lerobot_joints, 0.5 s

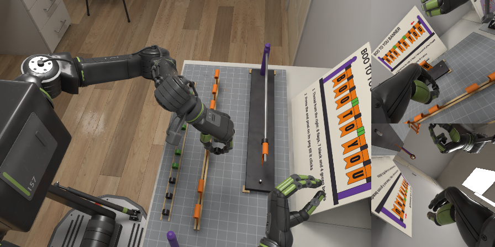R joints 71 9 -45 35 -31 54 5, 734 7 238, 83 55 12, -56 79 27, 6, tips 15 36 124, 21 58 125, 4 58 125, -13 58 122, -28 60 109. L joints 70 35 -53 110 47 -101 56, 520 140 135, -1 0 -100, -100 -1 1, 5, tips 15 -33 124, 16 -61 125, 7 -45 63, -10 -43 56, -22 -42 51. Torso joints 380. Base. Camera 561 -283 844, -16 57 -81, 98 17 -7
{"right_j1.pos": 71.0, "right_j2.pos": 8.7, "right_j3.pos": -44.6, "right_j4.pos": 34.8, "right_j5.pos": -31.4, "right_j6.pos": 54.1, "right_j7.pos": 4.9, "right_grip.pos": 7, "right_thumb_x.pos": 15.2, "right_thumb_y.pos": 36.4, "right_thumb_z.pos": 124.5, "right_index_x.pos": 21.0, "right_index_y.pos": 57.5, "right_index_z.pos": 125.2, "right_middle_x.pos": 4.0, "right_middle_y.pos": 57.7, "right_middle_z.pos": 124.8, "right_ring_x.pos": -12.5, "right_ring_y.pos": 58.3, "right_ring_z.pos": 122.0, "right_little_x.pos": -27.5, "right_little_y.pos": 60.3, "right_little_z.pos": 109.3, "left_j1.pos": 69.8, "left_j2.pos": 34.6, "left_j3.pos": -53.3, "left_j4.pos": 109.9, "left_j5.pos": 47.1, "left_j6.pos": -100.8, "left_j7.pos": 56.1, "left_grip.pos": 6, "left_thumb_x.pos": 15.2, "left_thumb_y.pos": -32.8, "left_thumb_z.pos": 124.2, "left_index_x.pos": 15.5, "left_index_y.pos": -61.3, "left_index_z.pos": 124.8, "left_middle_x.pos": 6.8, "left_middle_y.pos": -45.0, "left_middle_z.pos": 62.7, "left_ring_x.pos": -10.0, "left_ring_y.pos": -43.4, "left_ring_z.pos": 55.7, "left_little_x.pos": -21.8, "left_little_y.pos": -41.9, "left_little_z.pos": 50.7, "t1.pos": 380.2, "forward.pos": 0.0, "left.pos": 0.0, "turn_left.pos": 0.0}

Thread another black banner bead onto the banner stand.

{"right_j1.pos": 70.9, "right_j2.pos": 8.7, "right_j3.pos": -44.6, "right_j4.pos": 34.9, "right_j5.pos": -31.4, "right_j6.pos": 54.2, "right_j7.pos": 4.9, "right_grip.pos": 7, "right_thumb_x.pos": 15.2, "right_thumb_y.pos": 36.4, "right_thumb_z.pos": 124.5, "right_index_x.pos": 21.0, "right_index_y.pos": 57.0, "right_index_z.pos": 125.7, "right_middle_x.pos": 4.1, "right_middle_y.pos": 57.8, "right_middle_z.pos": 124.8, "right_ring_x.pos": -12.5, "right_ring_y.pos": 58.2, "right_ring_z.pos": 122.0, "right_little_x.pos": -27.5, "right_little_y.pos": 60.3, "right_little_z.pos": 109.3, "left_j1.pos": 75.3, "left_j2.pos": 22.4, "left_j3.pos": -57.0, "left_j4.pos": 86.5, "left_j5.pos": 42.7, "left_j6.pos": -92.4, "left_j7.pos": 49.0, "left_grip.pos": 0, "left_thumb_x.pos": 16.4, "left_thumb_y.pos": -43.3, "left_thumb_z.pos": 121.0, "left_index_x.pos": 17.4, "left_index_y.pos": -51.5, "left_index_z.pos": 121.6, "left_middle_x.pos": 6.7, "left_middle_y.pos": -45.2, "left_middle_z.pos": 63.3, "left_ring_x.pos": -10.2, "left_ring_y.pos": -43.7, "left_ring_z.pos": 55.5, "left_little_x.pos": -21.3, "left_little_y.pos": -41.5, "left_little_z.pos": 51.3, "t1.pos": 381.2, "forward.pos": 0.0, "left.pos": 0.0, "turn_left.pos": 0.0}
